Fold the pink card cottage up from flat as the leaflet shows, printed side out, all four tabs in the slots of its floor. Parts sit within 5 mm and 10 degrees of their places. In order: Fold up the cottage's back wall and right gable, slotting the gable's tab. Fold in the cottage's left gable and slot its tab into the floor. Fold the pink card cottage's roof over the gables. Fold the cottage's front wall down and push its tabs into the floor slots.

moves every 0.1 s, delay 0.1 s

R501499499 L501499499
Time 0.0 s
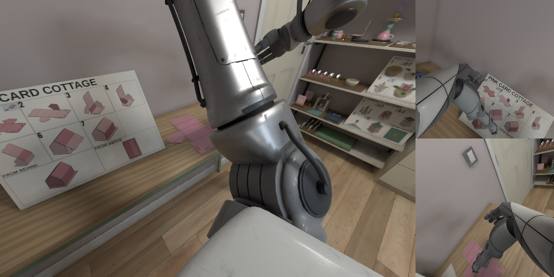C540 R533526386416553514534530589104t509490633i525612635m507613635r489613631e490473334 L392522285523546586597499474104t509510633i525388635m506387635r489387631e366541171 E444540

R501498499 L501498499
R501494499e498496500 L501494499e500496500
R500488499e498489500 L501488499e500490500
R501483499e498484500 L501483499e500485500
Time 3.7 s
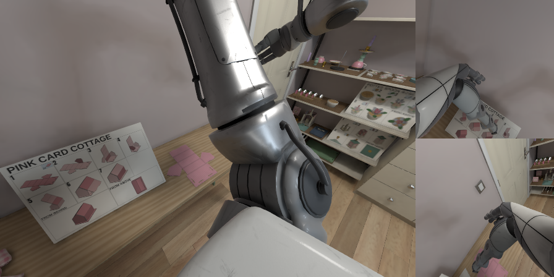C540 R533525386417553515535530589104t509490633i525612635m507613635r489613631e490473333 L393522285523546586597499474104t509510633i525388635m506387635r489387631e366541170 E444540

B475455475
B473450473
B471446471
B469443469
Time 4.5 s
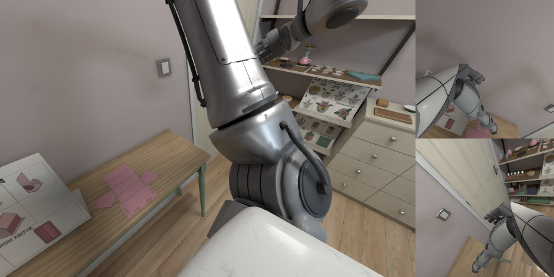C540 R533526386416553514534530589104t509490633i525612635m507613635r489613631e486473331 L392522284523546585597499474104t509510633i525388635m506387635r489387631e364541167 E444540

B471448472
B474452475
B478458478
B482465481
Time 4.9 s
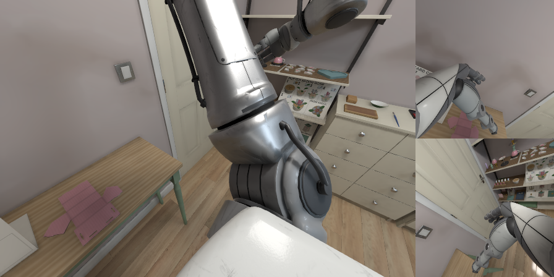C540 R533526386416553514534530589104t509490633i525612635m507613635r489613631e486473332 L392522284523546585597499474104t509510633i525388635m506387635r489387631e364541168 E444540

B485473485
B490481490
B495489494
hold
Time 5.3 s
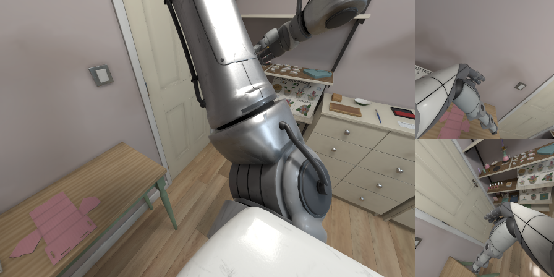C540 R532526386416553514534530589104t509490633i525612635m507613635r489613631e488473332 L392522284523546586597499474104t509510633i525388635m506387635r489387631e365541169 E444540

hold
hold
hold
hold
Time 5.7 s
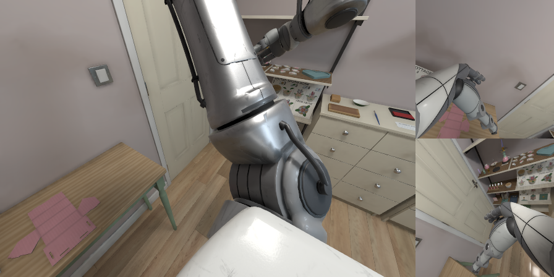C540 R533525386416553514534530589104t509490633i525612635m507613635r489613631e491473334 L392522285523546586597499474104t509510633i525388635m506387635r489387631e367541171 E444540

hold
hold
hold
E501500
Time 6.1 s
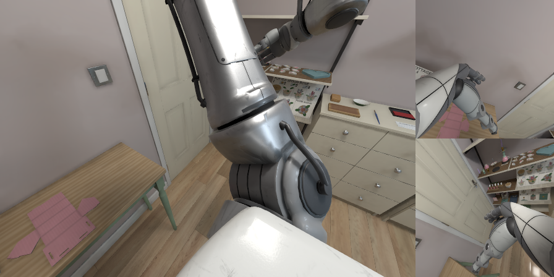C540 R533526386416553514534530589104t509490633i525612635m507613635r489613631e490473334 L392522285523546586597499474104t509510633i525388635m506387635r489387631e366541171 E444540

E515502
E542507
E576512
E607517
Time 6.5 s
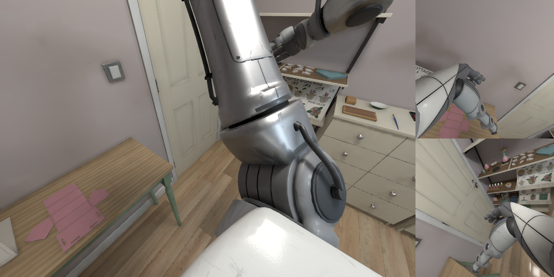C541 R548525382418553523543530585104t509490633i525612635m507613635r489613631e501473334 L398521295532546583594499465104t509510633i525388635m506387635r489387631e361541185 E450541

E628520
E636522
E629521
E608517
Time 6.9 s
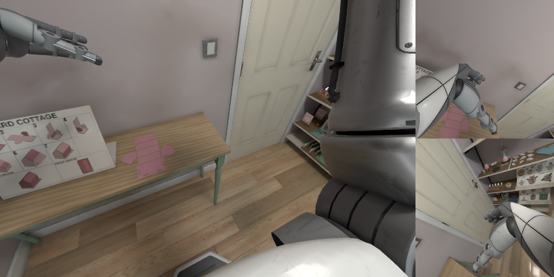C546 R621523337442553562581530550104t509490633i525612635m507613635r489613631e555471320 L447520340570546554562499421104t509510633i525388635m506387635r489387631e358539265 E481546

E576512
hold
hold
hold
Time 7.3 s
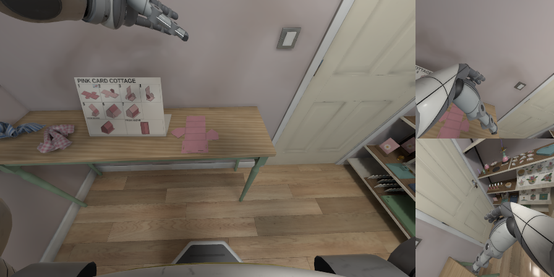C549 R648522294465553577593530522104t509490633i525612635m507613635r489613631e581470299 L485519352584546529533499406104t509510633i525388635m506387635r489387631e377538309 E499549

hold
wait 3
Lt500498501i500498499
Lt503481504i501489496m500492499r500497499
Lt509442502i502474486m499480496r498487496
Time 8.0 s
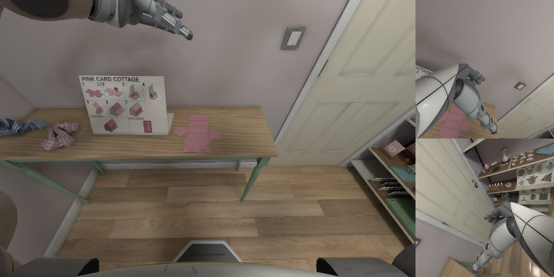C549 R649522292465553578593530521104t509490633i525612635m507613635r489613631e582470298 L486519353584546528532499405104t509508634i525386634m506387635r489387631e378538311 E500549

Lt516411485i503468479m499464488r496478491
Lt518412466i503474479m498459478r494470483
Lm499471481r495472480
Li501494494m499487488
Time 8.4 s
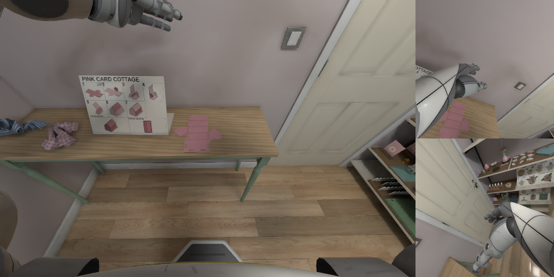C549 R649522292465553578593530521104t509490633i525612635m507613635r489613631e582470298 L486519353584546528532499405048t527411616i528351611m505342618r483357617e378538311 E500549

Lt502491491i500495495m500496496r498492492
Lm500498497
Rm500499500 Lm500497496
Ri498500500m499487501r500493501
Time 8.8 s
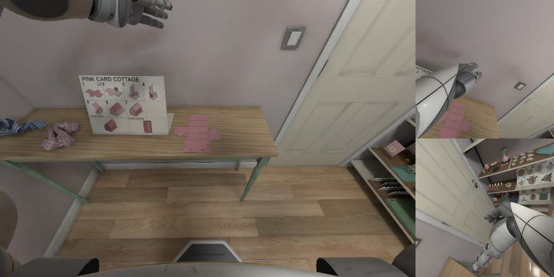C549 R649522292465553578593530521104t509490633i525612635m507613635r489613631e582470298 L486519353584546528532499405040t530396602i529345605m505335612r481344606e378538311 E500549

Ri495500500m498454486r499465497 Lm500498498
Ri493500499m499444464r500436470
Ri494500499m501456452r500443450 Lm500498497
Rm501482466r503473449 Lm500498497
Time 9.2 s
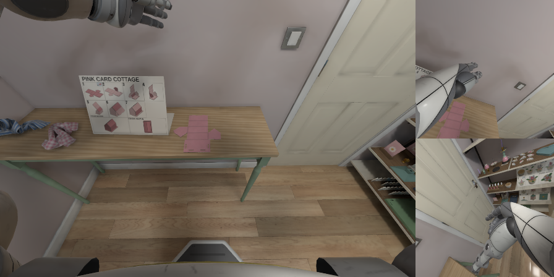C549 R649522292465553578593530521078t509490633i519612634m505557609r487556613e582470298 L486519353584546528532499405040t530395601i529345605m505334610r481344606e378538311 E500549

Rr501495471 Lm500500499
Rm501498493 Lm500501501
Rm501500495r500501497
hold
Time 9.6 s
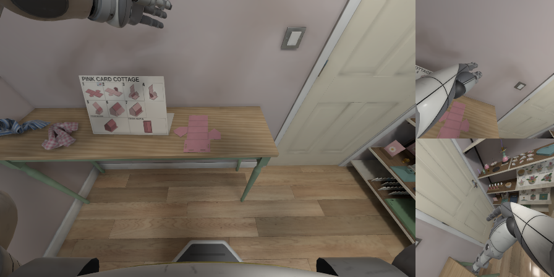C549 R649522292465553578593530521073t509490633i516612634m507547583r489543572e582470298 L486519353584546528532499405040t530395601i529345605m505334610r481344606e378538311 E500549

Rr500500499
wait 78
R500500498
R501501496499501500500
R502502494497503500500
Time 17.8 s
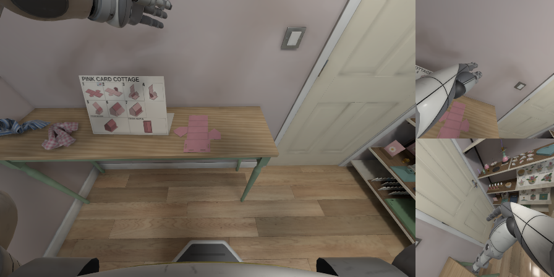C549 R649523292465553578593530521074t509490633i516612634m507547580r489543571e582470298 L486519353584546528532499405040t530395601i529345605m505334610r481344606e378538311 E500549

R503503492496504500500e501509510
R504504490494505500500e503512512
R506505487492506500500e504514514
R507506484491507499500e505516515
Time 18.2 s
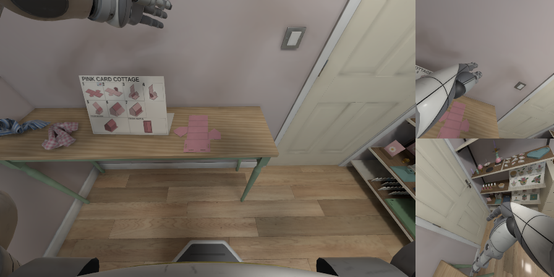C549 R651525288471559575594532512074t509490633i516612634m507547580r489543571e583473301 L486519353584546528532499405040t530395601i529345605m505334610r481344606e378538311 E500549

R507506481490509499500e506519517
R507505479489510499500e507523519
R507504477488511499500e508526519
R506503475486512498500e508529520
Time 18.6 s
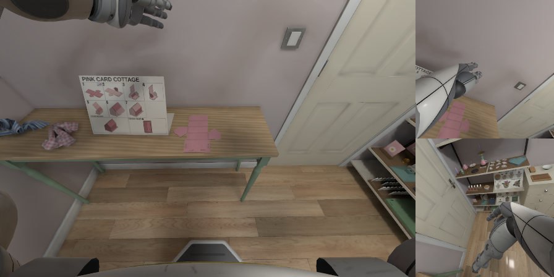C549 R655528280482571568595531493074t509490633i516612634m507547580r489543571e587481308 L486519353584546528532499405040t530395601i529345605m505334610r481344606e378538311 E500549

R505501473484513497500e509533521
R504499472483514497500e511536521
R503496471483515496500e512539520
R502492471482516495500e513543519
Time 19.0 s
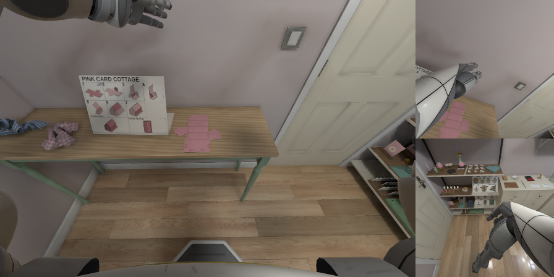C549 R658529267498586551592522467074t509490633i516612634m507547580r489543571e592494316 L486519353584546528532499405040t530395601i529345605m505334610r481344606e378538310 E500549

R499488471480517494500e515547516
R496484473479517493500e516550514
R494481475478517492500e517553511
R491477479477518491500e517554507
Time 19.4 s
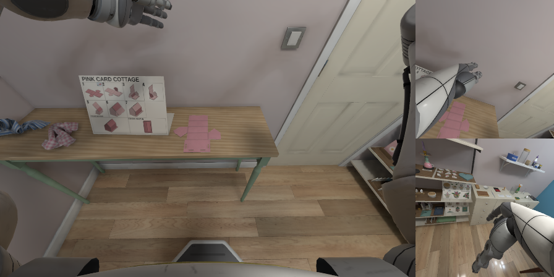C549 R658523254517596521581498441074t509490633i516612634m507547580r489543571e599513322 L486519352584546528532499405040t530395601i529345605m505334610r481344606e378538310 E500549

R488474484477518489500e518558504
R485472490476517488500e519559499
R482470496475516487500e519560495
R480469503473515486500e519562490
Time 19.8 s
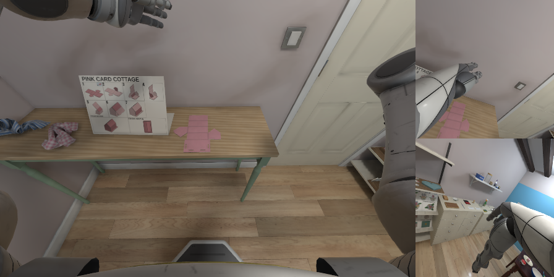C549 R653511247534592479560462429074t509490633i516612634m507547580r489543571e607537323 L486519352584546528532499405040t530395601i529345605m505334610r481344606e378538310 E500549

R478469511471513485500e519563485
R477470519468511485500e517561480
R475470528462509486500e517563474
R474472539457508488500e515562469
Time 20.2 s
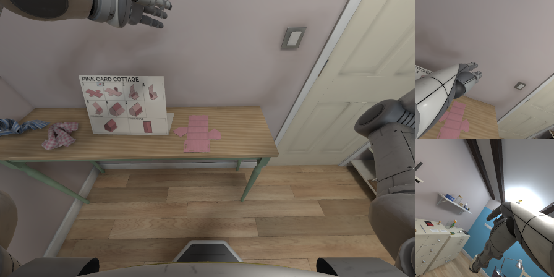C549 R644496252544562435534421449074t509490633i516612634m507547580r489543571e615563317 L486519352584546528532499405040t530395601i529345605m505334610r481344606e377538310 E500549

R472476549453507490500e512560465
R470482560449508492500
R467493569446510492500
R465507577446511491500
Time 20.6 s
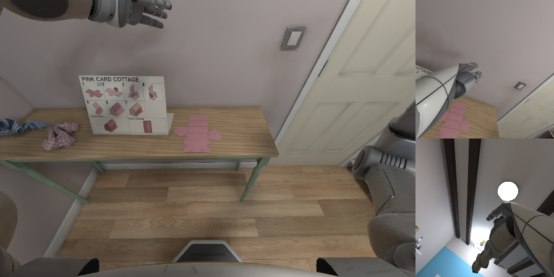C549 R631484275539494408518403514074t509490633i516612634m507547580r489543571e621588302 L486519352584546528532499405040t530395601i529345605m505334610r481344606e377538310 E500549

R464522581447511490500
R462539582447511488500
R460557578448511486500
R460573572450510484500
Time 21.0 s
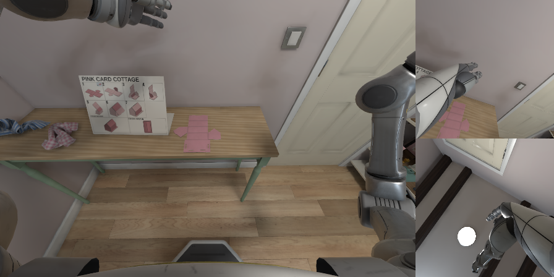C549 R614494312519424438513439579074t509490633i516612634m507547580r489543571e624610279 L486519352584546528532499405040t530395601i529345605m505334610r481344606e377538310 E500549

R459588565452507482500
R456605559451500481500
R448627558445485485500
R440638554441467498500
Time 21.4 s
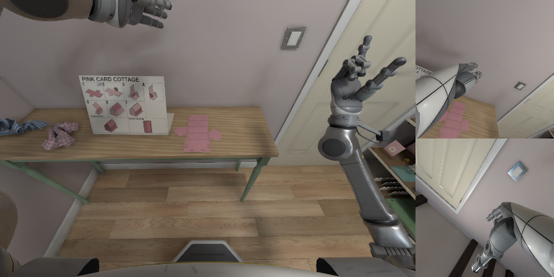C549 R594536344492401508508507599074t509490633i516612634m507547580r489543571e624622250 L486519352584546528532499405040t530395601i529345605m505334610r481344606e377538310 E500549

R435629545442456516500
R434611534443454529500e510491509
R439591520446458534500e514485523
R448579507447465535500e519479528
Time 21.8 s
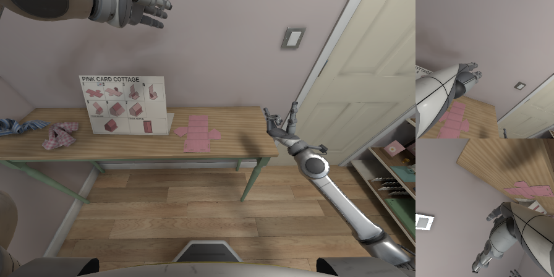C549 R565590365487435575441566547074t509490633i516612634m507547580r489543571e625622241 L486519353584546528532499405040t530395601i529345605m505334610r481344606e378538311 E500549

R455565496447471532500e521474532
R463553488448476527500e518474532
R469544482450480524500e514477531
R476535479453483522500e511479528
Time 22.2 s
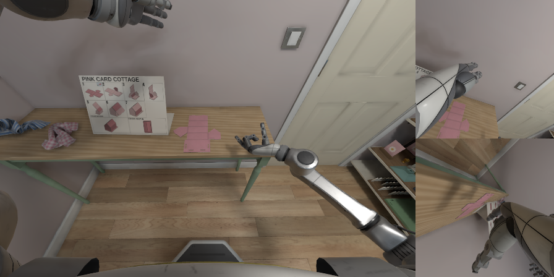C549 R546621363469495595410535472074t509490633i516612634m507547580r489543571e630615251 L486519353584546528532499405040t530395601i529345605m505334610r481344606e378538311 E500549

R482527477456486519500
R488519477459488516500
R493513478462490513500
R497508481466492511500e505485519
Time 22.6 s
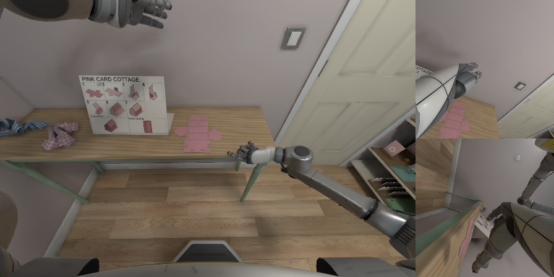C549 R538635352447540575416483449074t509490633i516612634m507547580r489543571e634608259 L486519352584546528532499405040t530395601i529345605m505334610r481344606e378538310 E500549

R500505483470493510500e505486517
R501502486474495508500
R502499489478496506500
R503498491482497506500
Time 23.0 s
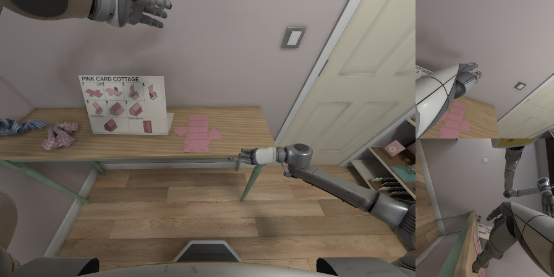C549 R538638344434559547425450457074t509490633i516612634m507547580r489543571e637602265 L486518352584546528532499405040t530395601i529345605m505334610r481344606e378538310 E500549

R503498493486498504500
R502498495490498503500e501494507
R501499497494499502500
hold
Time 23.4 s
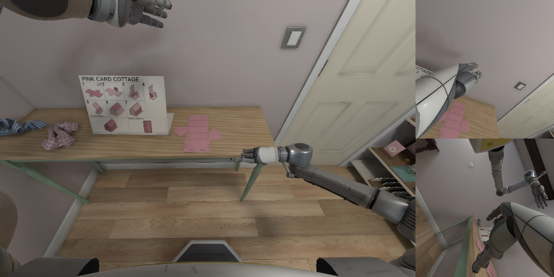C549 R539638341429562533430438466074t509490633i516612634m507547580r489543571e637600267 L486518352584546528532499405040t530395601i529345605m505334610r481344606e378538311 E500549

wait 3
R499499498
R499498498
hold
hold
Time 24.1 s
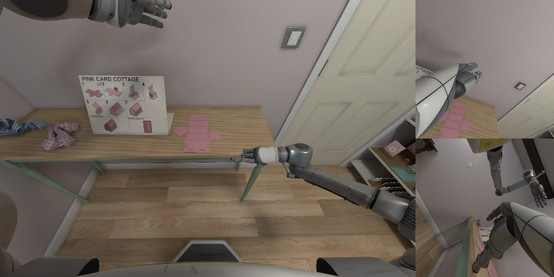C549 R539638340429562532430437466074t509490633i516612634m507547580r489543571e638599267 L486519352584546528532499405040t530395601i529345605m505334610r481344606e378538310 E500549

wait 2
L500499498
L504501496498502497500
L510503494494504493500e502505502
L517505491490506489500e501505502
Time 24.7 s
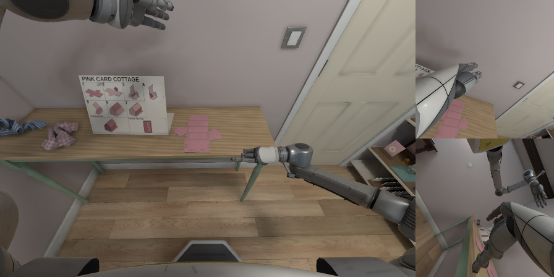C549 R539638340429562532430437466074t509490633i516612634m507547580r489543571e638599267 L488519352586544525530496405040t530395601i529345605m505334610r481344605e378539311 E500549

L523505486486508485500e503508504
L527505482481510480500e506514506
L530503479475511475500e506517506
L531499478468512471500e507519507
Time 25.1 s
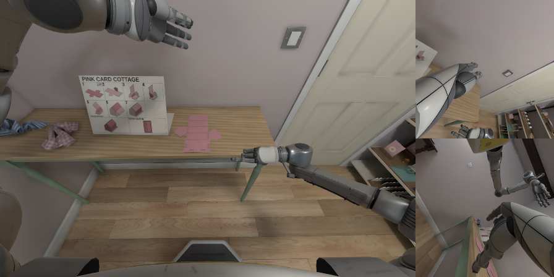C549 R539638340429562532430437466074t509490633i516612634m507547580r489543571e638599267 L499521345597524505513466407040t530395601i529345605m505334610r481344605e379542313 E500549

L529494479462512467500e508520506
L526488483456511464500e508524506
L520483492449509462500e511528507
L513480504443508461500e511530506
